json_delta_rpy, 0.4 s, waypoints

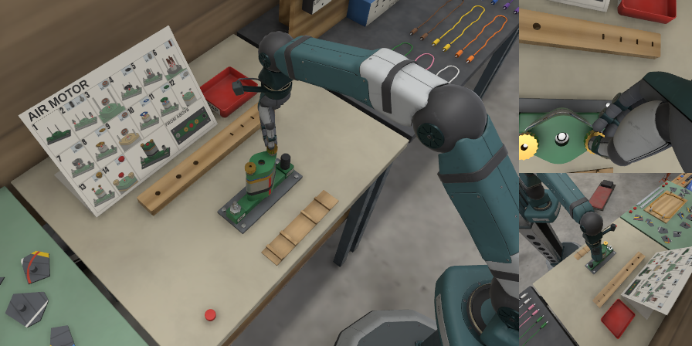R 466 -408 169, -7 60 -80, 8 -79 -60, 7, tips 15 39 124, 21 60 125, 4 61 125. Base. Camera 514 238 964, -2 -58 -82, -100 3 0

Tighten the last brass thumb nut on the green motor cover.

{"arm": {"position": {"x": -7.5, "y": 1.9, "z": 0.2}, "rotation": {"roll": -0.2, "pitch": -0.2, "yaw": -52.2}, "grip": 0.00, "thumb": {"thumb_x": 0.8, "thumb_y": 2.4, "thumb_z": -1.0}, "index": {"index_x": -0.4, "index_y": -2.3, "index_z": -0.8}, "middle": {"middle_x": -0.1, "middle_y": -1.0, "middle_z": -0.5}}}
